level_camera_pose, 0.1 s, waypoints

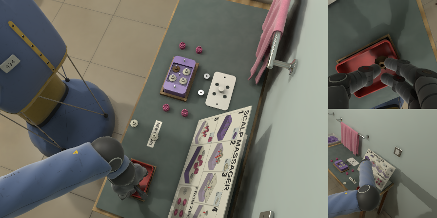R -167 1056 143, -3 100 1, -76 -2 -65, 2, tips 0 -14 177, 15 13 178, -15 8 177. Camera 1114, -5 93 37, 100 5 0
R458764286497600501424498435002t500500500i500500500m500500500

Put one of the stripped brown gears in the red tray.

R458765286497600501424498435000t500504498i500495499
